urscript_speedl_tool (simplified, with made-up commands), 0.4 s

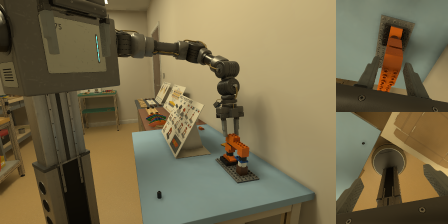R -183 -48 410, 0 100 0, -54 0 -84, 110. L 273 289 762, 4 98 -20, 98 0 20, 44. Camera 439, -1 23 97, 100 3 0

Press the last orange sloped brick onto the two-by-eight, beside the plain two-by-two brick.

right: speedl(in_tool([0.000, 0.000, 0.000, 0.00, 0.00, 0.00]), a=5)
right: rq_move(0)
left: speedl(in_tool([-0.002, 0.000, -0.029, 0.00, 0.00, 0.00]), a=5)
left: rq_move(154)
